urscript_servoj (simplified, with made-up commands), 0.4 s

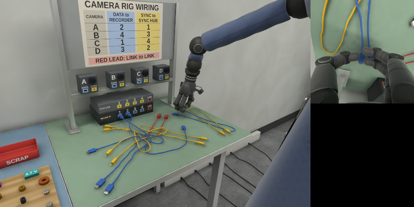R joints 102 44 -126 90 -54 6 30, 866 -361 830, 13 8 -99, -29 96 4, 7, tips 0 -18 159, 15 8 161, -15 15 161. Torso joints 705. Base. Camera 63 336 1296, 78 -50 -38, -53 -85 2
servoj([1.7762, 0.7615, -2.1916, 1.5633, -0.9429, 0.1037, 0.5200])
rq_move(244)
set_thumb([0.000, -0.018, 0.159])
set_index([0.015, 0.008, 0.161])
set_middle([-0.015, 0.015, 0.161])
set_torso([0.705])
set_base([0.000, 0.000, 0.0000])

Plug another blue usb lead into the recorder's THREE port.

servoj([1.7837, 0.7613, -2.1864, 1.5609, -0.9550, 0.1115, 0.5191])
rq_move(255)
set_thumb([0.000, -0.001, 0.149])
set_index([0.015, -0.006, 0.152])
set_middle([-0.015, 0.001, 0.153])
